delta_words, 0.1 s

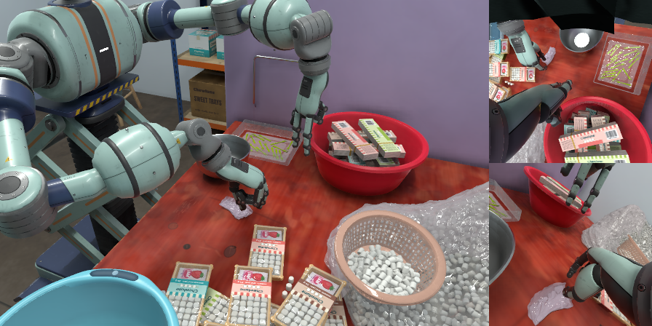R 6 548 653, 2 100 -1, 100 -2 -6, 2, tips 15 37 125, 21 73 125, 5 35 74, -10 32 70. L 193 390 784, 67 67 32, 56 -74 37, 0, tips 55 -103 75, 27 -144 97, 5 -41 64, -18 -145 97. Camera 575, 0 55 83, 100 0 0

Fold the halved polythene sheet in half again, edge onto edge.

R down 6 tipright 2 close 1t500500500i500500500m500500500r500500500 L right 0i500500500m500500500r500501500
